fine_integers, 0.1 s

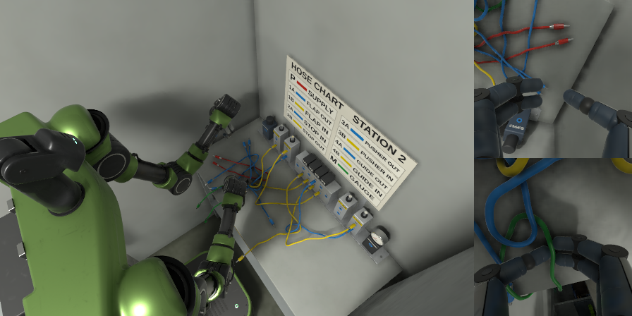R 412 175 4, 0 0 -100, -24 -97 0, 2, tips 0 -11 131, 12 8 132, -12 8 132. L 515 400 182, 0 0 -100, -26 97 0, 24, tips 0 21 130, 12 -20 131, -12 -20 131. Base. Camera 212 -380 1277, 22 48 -85, 83 -54 -10
41220,17478,401,31143,-3815,-23,178,0,-1095,13095,1151,780,13198,-1151,805,13206,51467,39998,18207,4098,-31138,42,2361,0,2088,12950,1152,-1986,13060,-1151,-1980,13079,0,0,0

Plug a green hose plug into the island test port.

41224,17486,399,31144,-3814,-22,0,0,-42,12503,1152,310,12864,-1152,102,12807,51469,39997,18206,4098,-31138,36,2387,0,2086,12940,1151,-1946,13051,-1152,-1967,13070,-2,1,0
